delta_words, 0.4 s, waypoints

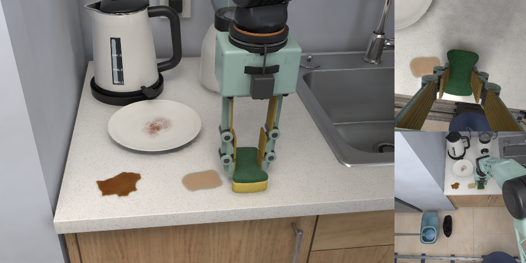R 95 499 633, 0 100 0, 99 0 11, 44. Camera 530, 1 56 83, 100 -1 0

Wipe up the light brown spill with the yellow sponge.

R down 2 close 3
